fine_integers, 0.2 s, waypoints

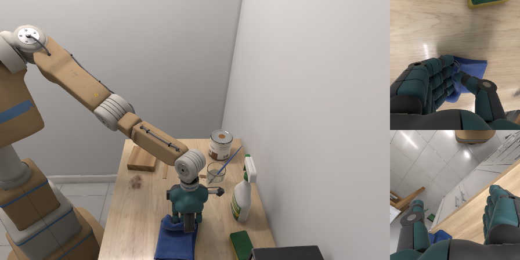R 660 -242 1108, 0 0 -100, 0 100 0, 156, tips 0 -96 181, 43 93 184, 14 93 184, -14 93 184, -43 93 184. L 701 331 967, 9 -10 -99, 71 -69 13, 0, tips 0 11 177, 43 -14 183, 14 -14 183, -14 -14 183, -43 -14 183. Camera 982 -21 1757, -48 61 -63, 75 65 6
65990,-24154,110780,8,-31393,52,15640,0,-9582,18063,4273,9285,18368,1424,9285,18368,-1424,9285,18368,-4273,9285,18368,70070,33129,96654,27801,11701,751,0,0,1150,17659,4273,-1405,18266,1424,-1408,18268,-1424,-1409,18268,-4273,-1401,18265

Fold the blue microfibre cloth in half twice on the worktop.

65998,-24131,110766,8,-31404,32,15640,0,-9581,18064,4273,9284,18368,1425,9284,18368,-1424,9284,18368,-4273,9284,18368,70302,31965,96529,27838,11634,757,0,0,-10,17134,4273,-827,18029,1424,-831,18030,-1424,-831,18030,-4273,-823,18027
